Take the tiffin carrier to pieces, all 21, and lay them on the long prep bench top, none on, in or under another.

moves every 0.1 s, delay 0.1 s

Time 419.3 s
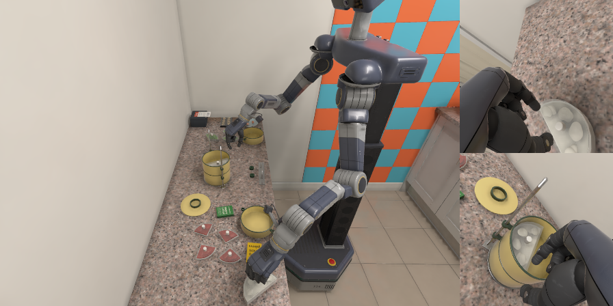C536 R497669496501600500407501462016t515525624i515569625m507543575r490540566l479539560e564645564 L517693350500600500588500548019t515477624i515429625m506457574r490460566l479461560e602651408

R473501490
R473501490
R473503489e481484490
R479509491
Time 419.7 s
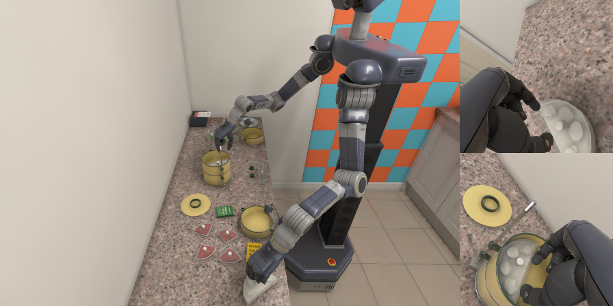C536 R485670490501600500407501462016t515525624i515569625m507543575r490540566l479539560e555638559 L517693350500600500588500548019t515477624i515429625m506457574r490460566l479461560e602651408

R487515495t500501500
R495517498
R499515500
R501510501
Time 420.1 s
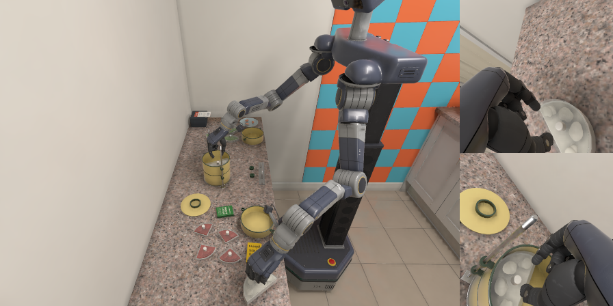C536 R479677488501600500407500462015t515525625i515569625m507543575r490540566l479539560e554638557 L517693350500600500588500548019t515477624i515429625m506457574r490460566l479461560e602651408

hold
hold
hold
hold
hold
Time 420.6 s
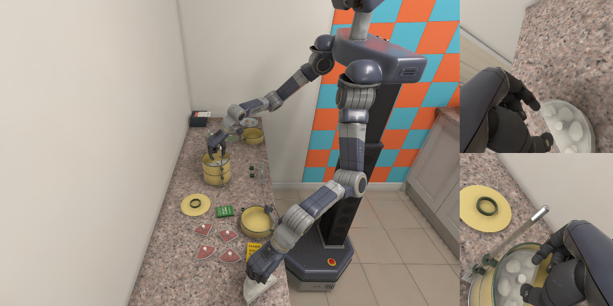C536 R479679488500600500407500462015t515526625i515569625m507543575r490540566l479539560e555638557 L517693350500600500588500548019t515477624i515429625m506457574r490460566l479461560e602651408

hold
R501499502
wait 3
R502504501500499500500i500499500
R502509501t500501500
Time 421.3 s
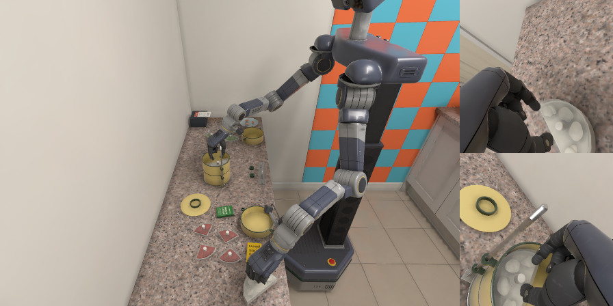C536 R479678488500600500407500462015t515526625i515569625m507543575r490540566l479539560e555638557 L517693350500600500588500548019t515477624i515429625m506457574r490460566l479461560e602651408

R502510502
R502510502i500499500
R502510502
R502509501
